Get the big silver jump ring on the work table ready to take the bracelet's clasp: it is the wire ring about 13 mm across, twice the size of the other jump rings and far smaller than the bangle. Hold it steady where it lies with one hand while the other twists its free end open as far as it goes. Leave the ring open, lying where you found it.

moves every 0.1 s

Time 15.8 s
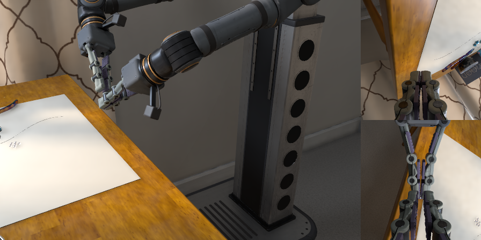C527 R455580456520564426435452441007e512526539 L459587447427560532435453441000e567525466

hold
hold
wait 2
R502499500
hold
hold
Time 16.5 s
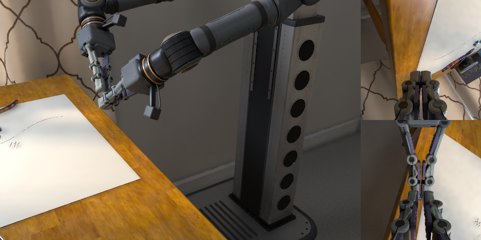C527 R456580456520564426435452441007e513526539 L459587447427560532435453441000e567525466

hold
R502502498
R502504495
R503505492
R503505492
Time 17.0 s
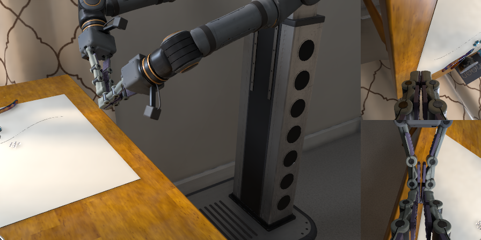C527 R456582454520564426435452441007e512525537 L459587447427560532435453441000e567525466

R502504494
R501502497 L501499501
R501500499
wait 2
R501499500500500500493
hold
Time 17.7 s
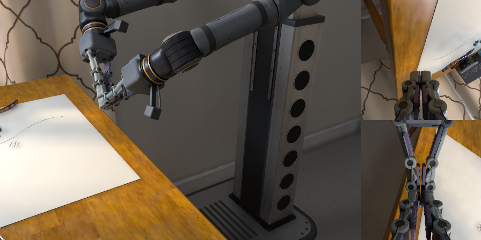C527 R457583452520564426435452441007e512525536 L459587447427560532435453441000e567525466

hold
hold
hold
hold
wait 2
L500499501501505495500
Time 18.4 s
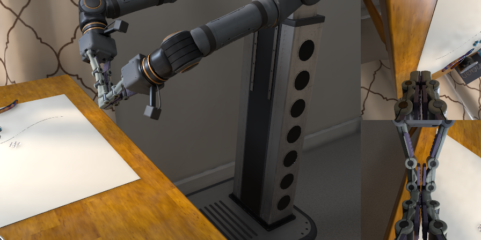C527 R457583452520564426435452441000e512525536 L459587447427560532435453441000e567525466

L500499501503510489500
R500499500 L499499500504513485500
L499499499505514484500
L499499499505514484500
L500499500504514483500
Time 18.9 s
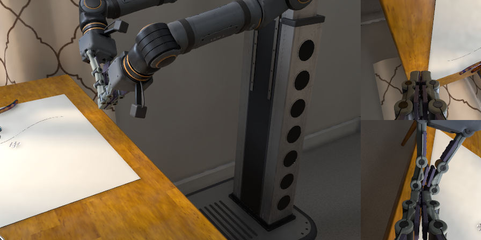C527 R457583452519564426435452442000e513525536 L458587446448571548417471452000e557526458

L500499500504514483500
L500499501504514484500
L499499500504514484500
L499499500504514484500
L499499500504514484500
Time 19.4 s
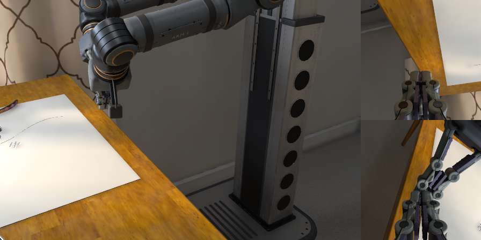C527 R457583452520564426435452441000e513525536 L458587446479577561404497471000e539523448

L499499500504513485500
L500499500502509490500
L500499501501504495500
L501499501
hold
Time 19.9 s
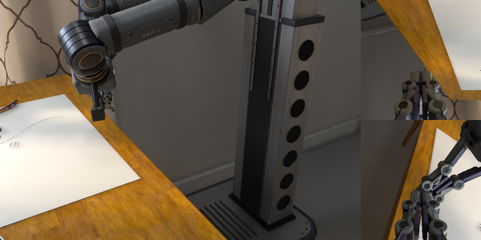C527 R457583452520564426435452441000e512525536 L457587446498576565402512483000e528518443

hold
L500500500501504495500
L500500500502508491500
L500499500502508491500
hold
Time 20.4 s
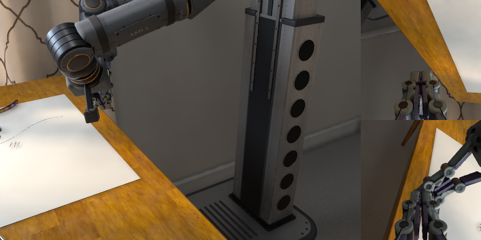C527 R457583452520564426435452441000e513525536 L457587446507574567402518489000e521513439

L501499501
hold
hold
R501499501500500501514
R500499501500500500508
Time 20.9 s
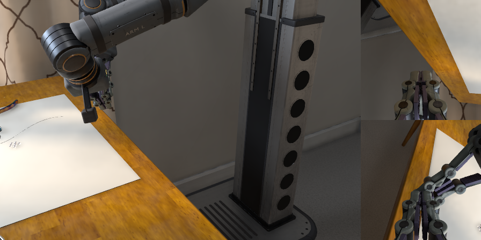C527 R457583452520564426435452441000e513525536 L457587446510574567403521491000e520512439

hold
hold
hold
R500497503
R499494506
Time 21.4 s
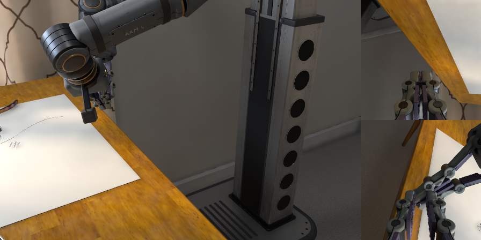C527 R457583453520564426435452441014e512525536 L457587446510574567403521491000e520512439

R498490511
R497487514
R498490512
hold
hold
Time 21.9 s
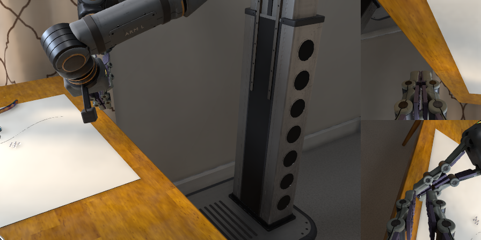C527 R455579457520564426435452441014e513526540 L457587446510574567403521491000e520512439

hold
hold
hold
R499493508 L504502492497506507500
R497485517 L508505483494512514500
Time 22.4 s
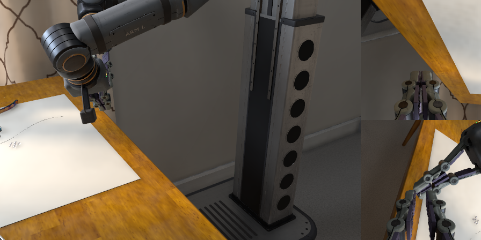C527 R455578458520564426435452441014e513526540 L457588444509575565402516495000e520513439

R494478525 L512505474491518520500
R494475528 L515502470490522523500
R494477527 L518498464488526523500
R495481522 L520496461487528522500
R497488513 L522494456487529520500
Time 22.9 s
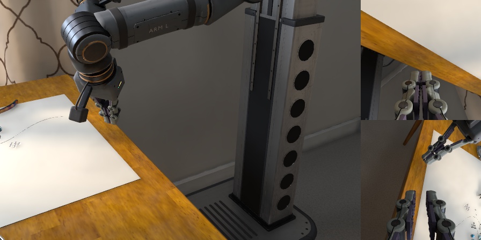C527 R452568469520564426435452441014e511526552 L464588429502587549406484531000e532519440

L523494454487529518500
L525493451486530517500
R501499500 L526493450486531515500
L526492450485532513500
L526493450485532512500
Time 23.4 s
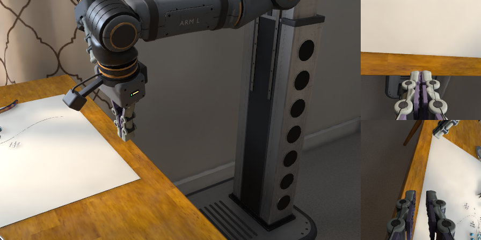C527 R452568470520564426435452441014e511526553 L475585407498596530437476574000e544522434

L526494451485533510500
L525496451485533509500
L525498453485534507500
L523500455485534505500
L522502458485534504500
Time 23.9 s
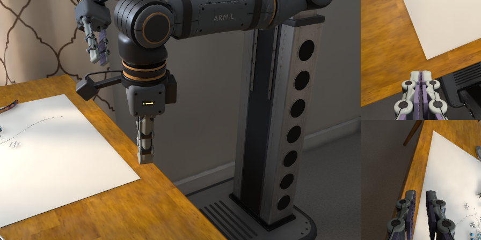C527 R452568470520564426435452441014e511526553 L486584385496599509485490598000e555521426

L520504461485534503500
L518507465485534501500
L516510470485534500500
L514514474487530499500
L512518479489524499500
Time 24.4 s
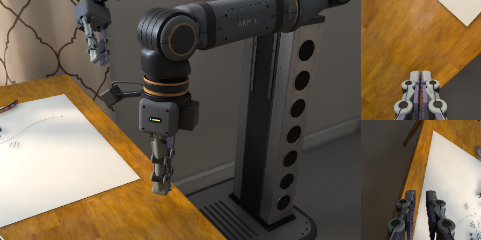C527 R452568470520564426435452441014e511526553 L493589370494599491535510593000e561520423

L509520485493515499500
L505519492
L502513497
hold
hold
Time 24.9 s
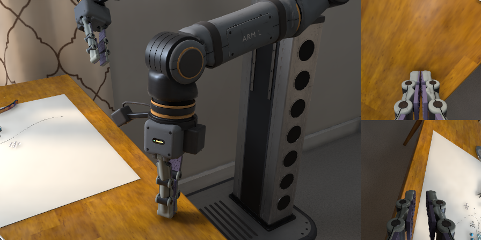C527 R452568470520564426435452441014e511526553 L494595367494599487544514589000e561520423

hold
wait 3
R499499501
hold
R500499502
hold
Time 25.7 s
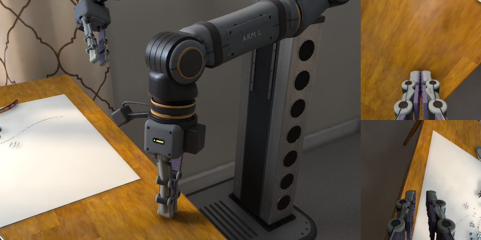C527 R452568470520564426435452441014e510526553 L495595367494599487544514589000e561520423

hold
hold
L501500501
L500501501
L500502501
L500501501
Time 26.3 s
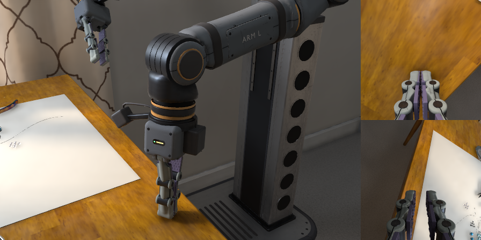C527 R452568470520564426435452441014e510526554 L494596367494599487544514589000e561520423

hold
hold
L500499501500500500509
hold
hold
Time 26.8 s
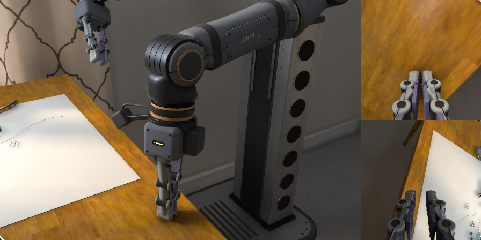C527 R452568470520564426435452441014e510526554 L494596367494599487544514589005e561520423

hold
hold
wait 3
L499498502
hold
L498497503
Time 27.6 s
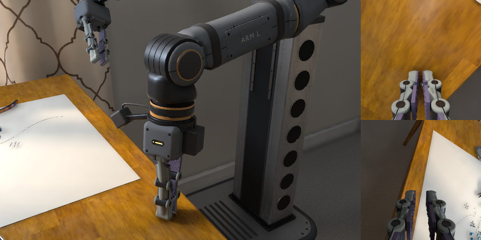C527 R452568470520564426435452441014e510526554 L494596368494599487544514589005e560520423

L498496503
L499496503
L501496504
L502497504
L503498504
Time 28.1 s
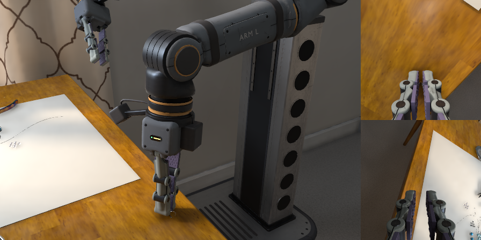C527 R452568470520564426435452441014e510526554 L494595369494599487544514589005e561521424

L503497504
L503496504500500500511
L502491504
L501488503
hold
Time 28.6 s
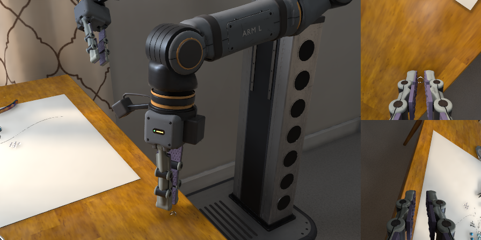C527 R452568470520564426435452441014e510526554 L494592370494599487544514589014e563521424

L501495501
L501498501
hold
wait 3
L501487501500500500524
L501474502
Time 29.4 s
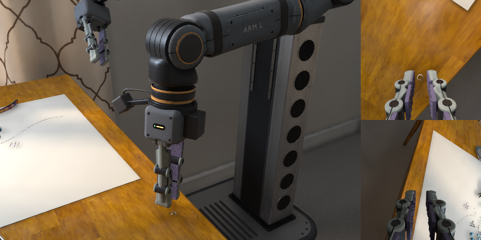C527 R452568470520564426435452441014e510526554 L495591370494599487544514589016e564521424

L501462503
L502458504
L502460504
L502465503
L501478502
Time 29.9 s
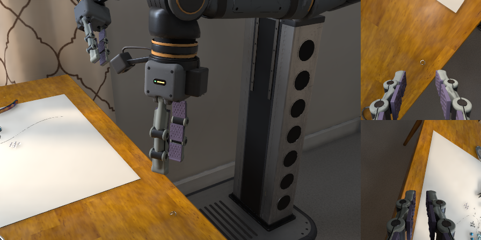C527 R452568470520564426435452441014e510526554 L495574371494599487544514589040e569519420

L500489501
hold
hold
hold
hold
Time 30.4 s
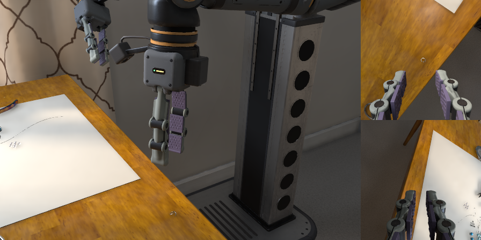C527 R452568470520564426435452441014e510526554 L495572371494599487544514589040e569518419

hold
hold
hold
hold
hold
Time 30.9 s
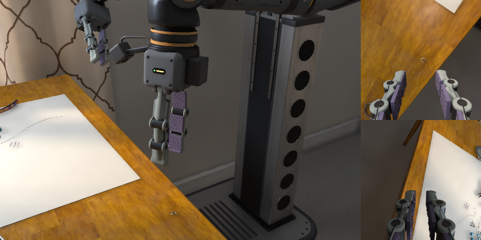C527 R452568470520564426435452441014e510526554 L495572371494599487544514589040e569518419

done
